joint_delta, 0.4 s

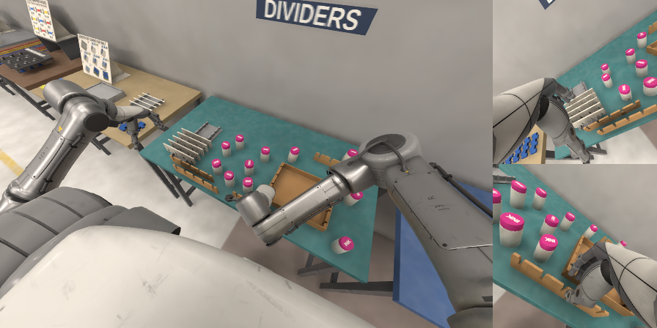R joints 79 8 -116 120 35 -95 150, 396 92 95, 0 0 -100, 99 -11 0, 27, tips 15 27 134, 26 70 136, 6 71 135, -10 44 71. L joints -23 55 37 136 64 -84 16, 385 547 302, 0 0 -100, -100 0 0, 104, tips 9 10 133, 25 -112 135, 7 -113 135, -11 -113 131. Torso joints 906. Base. Camera 121 34 735, 54 24 -81, 41 -91 0

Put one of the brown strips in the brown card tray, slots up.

R475503500486481496484495t501504500i500500499m500499500r500499500 L501502502501502499501500 T498 B500500500
